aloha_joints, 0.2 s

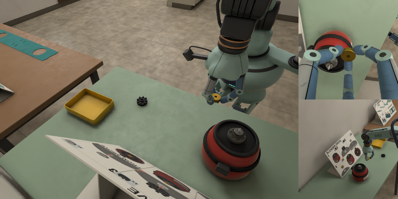R joints -24 19 85 -4 67 -159, 467 207 187, 0 0 -100, -100 -8 0, 23, tips 0 -19 147, 17 10 146, -17 10 147. Torso joints 235. Camera 804 402 537, -37 -60 -71, -83 56 -4
[-0.423, 0.338, 1.485, -0.072, 1.170, -2.772, 0.16, 0.000, -0.019, 0.147, 0.017, 0.010, 0.146, -0.017, 0.010, 0.147, 0.235]

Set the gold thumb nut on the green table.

[-0.357, 0.300, 1.555, -0.062, 1.133, -2.717, 0.05, 0.000, -0.011, 0.143, 0.008, 0.005, 0.142, -0.007, 0.003, 0.142, 0.235]
